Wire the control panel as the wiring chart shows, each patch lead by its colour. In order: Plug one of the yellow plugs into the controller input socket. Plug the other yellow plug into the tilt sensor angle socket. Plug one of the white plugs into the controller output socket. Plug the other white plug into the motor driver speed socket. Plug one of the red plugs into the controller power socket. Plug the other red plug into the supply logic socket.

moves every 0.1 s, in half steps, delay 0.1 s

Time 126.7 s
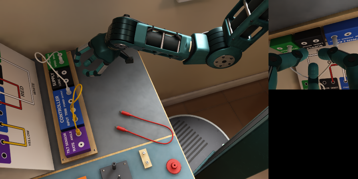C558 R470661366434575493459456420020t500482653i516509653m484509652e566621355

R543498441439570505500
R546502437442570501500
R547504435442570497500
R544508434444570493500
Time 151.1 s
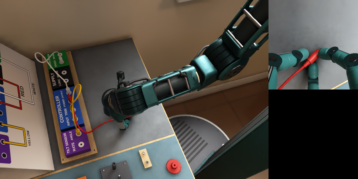C558 R505685334523597512582487445020t500482653i516509652m484509652e565620346

R503504501t500499500i500500501
hold
hold
R501506502502500495500t500505500m504498500
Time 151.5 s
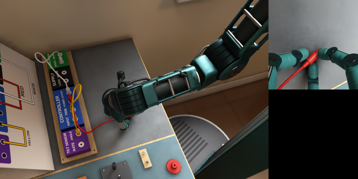C558 R505685334523597512582487445020t500482652i515509653m484509652e566620346

R501506502504500491500i501500500
R502508499505500488500t500505500m504498500
R502508499505500488500t500498500m504497500
R504508500503500489500t500503498i494496497m505497497
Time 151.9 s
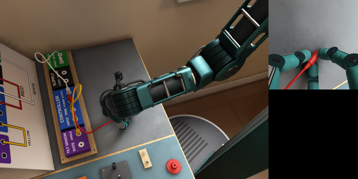C558 R505685334529595515581484444015t500487652i516509653m487507653e562619345

R504508500503500492500t500506497i490494495m508496495
Rt500508497i490494495m508496495
R503504501i490494495m509495495
R504500500t500508497i489494495m510494495
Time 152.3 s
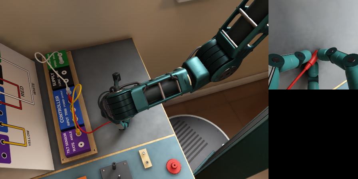C558 R505685334533593516581482444011t500487651i514508652m488507652e559618343

R504496500i489493494m511494494
R503488501t500510495i488493493m512493493
R501478502t500511495i487492493m513493493
R500474500t500512494i486492492m513492492
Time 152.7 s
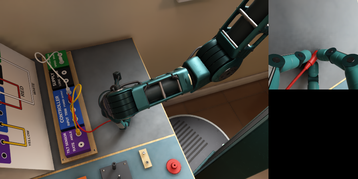C558 R506683334533593516580481444011t500487652i513508652m489506651e560618343

R500474500i485491491m514492491
R500484500t500512494i485491491
hold
hold
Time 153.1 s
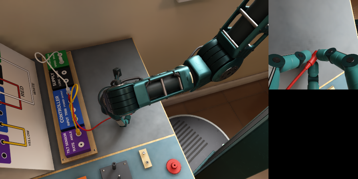C558 R506679334533593516580481444010t500487652i513507652m489506651e560618344

R500500500
R500496500501502502500
R496488502498508513500
R492476506494516528500
R484458513489528544500
